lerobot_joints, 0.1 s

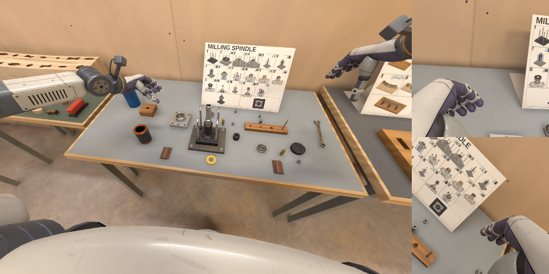R joints 67 57 -31 101 68 -96 19, 569 -346 293, 0 0 -100, 99 17 0, 96, tips 15 -12 123, 21 106 124, 4 106 125, -13 107 122, -28 104 102. L joints 107 69 -119 102 87 -22 63, 619 284 167, 17 -65 -74, -97 -24 -2, 70, tips 15 -4 125, 21 -89 126, 4 -90 125, -12 -90 121, -28 -92 108. Torso joints 604. Camera 124 10 548, 61 8 -79, 13 -99 0
{"right_j1.pos": 66.9, "right_j2.pos": 56.6, "right_j3.pos": -31.1, "right_j4.pos": 100.8, "right_j5.pos": 68.0, "right_j6.pos": -95.9, "right_j7.pos": 18.9, "right_grip.pos": 100, "right_thumb_x.pos": 15.0, "right_thumb_y.pos": -12.0, "right_thumb_z.pos": 123.1, "right_index_x.pos": 21.1, "right_index_y.pos": 105.7, "right_index_z.pos": 124.2, "right_middle_x.pos": 4.0, "right_middle_y.pos": 106.2, "right_middle_z.pos": 125.3, "right_ring_x.pos": -12.5, "right_ring_y.pos": 106.8, "right_ring_z.pos": 121.6, "right_little_x.pos": -28.1, "right_little_y.pos": 104.4, "right_little_z.pos": 102.2, "left_j1.pos": 107.4, "left_j2.pos": 69.1, "left_j3.pos": -119.4, "left_j4.pos": 101.6, "left_j5.pos": 87.1, "left_j6.pos": -21.6, "left_j7.pos": 63.3, "left_grip.pos": 73, "left_thumb_x.pos": 14.9, "left_thumb_y.pos": -4.3, "left_thumb_z.pos": 124.5, "left_index_x.pos": 21.0, "left_index_y.pos": -89.4, "left_index_z.pos": 125.6, "left_middle_x.pos": 4.4, "left_middle_y.pos": -89.7, "left_middle_z.pos": 125.4, "left_ring_x.pos": -12.2, "left_ring_y.pos": -90.3, "left_ring_z.pos": 121.3, "left_little_x.pos": -27.6, "left_little_y.pos": -91.8, "left_little_z.pos": 108.3, "t1.pos": 603.7}

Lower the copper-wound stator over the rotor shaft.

{"right_j1.pos": 66.7, "right_j2.pos": 56.8, "right_j3.pos": -31.2, "right_j4.pos": 100.9, "right_j5.pos": 68.0, "right_j6.pos": -95.7, "right_j7.pos": 19.0, "right_grip.pos": 100, "right_thumb_x.pos": 14.9, "right_thumb_y.pos": -11.9, "right_thumb_z.pos": 123.1, "right_index_x.pos": 21.1, "right_index_y.pos": 105.6, "right_index_z.pos": 124.3, "right_middle_x.pos": 3.9, "right_middle_y.pos": 106.2, "right_middle_z.pos": 125.3, "right_ring_x.pos": -12.6, "right_ring_y.pos": 106.7, "right_ring_z.pos": 121.6, "right_little_x.pos": -28.1, "right_little_y.pos": 104.3, "right_little_z.pos": 102.2, "left_j1.pos": 91.6, "left_j2.pos": 73.7, "left_j3.pos": -104.6, "left_j4.pos": 96.3, "left_j5.pos": 115.8, "left_j6.pos": -21.7, "left_j7.pos": 29.7, "left_grip.pos": 73, "left_thumb_x.pos": 15.1, "left_thumb_y.pos": -4.0, "left_thumb_z.pos": 124.5, "left_index_x.pos": 20.9, "left_index_y.pos": -88.9, "left_index_z.pos": 125.5, "left_middle_x.pos": 4.4, "left_middle_y.pos": -89.5, "left_middle_z.pos": 125.3, "left_ring_x.pos": -12.2, "left_ring_y.pos": -90.2, "left_ring_z.pos": 121.3, "left_little_x.pos": -27.6, "left_little_y.pos": -92.6, "left_little_z.pos": 107.8, "t1.pos": 605.4}
